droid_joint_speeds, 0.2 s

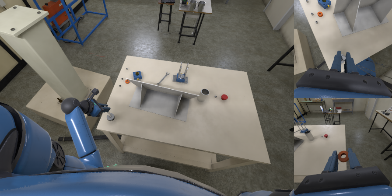R joints 82 16 93 63 -92 101, 344 -654 248, 90 1 -45, 9 -99 14, 33. L joints 37 -7 122 34 -100 118, 421 317 173, 47 -33 -82, -58 -81 0, 15. Torso joints 843. Base. Head 11 57. Camera 99 14 870, 53 10 -84, 19 -98 0

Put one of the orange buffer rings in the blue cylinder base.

[0.00, 0.01, -0.02, 0.00, 0.00, -0.01, 0.75, -0.01, 0.00, 0.01, -0.01, 0.00, 0.01, 1.00, 0.000, -0.004, -0.086, 0.02, 0.00, 0.00]
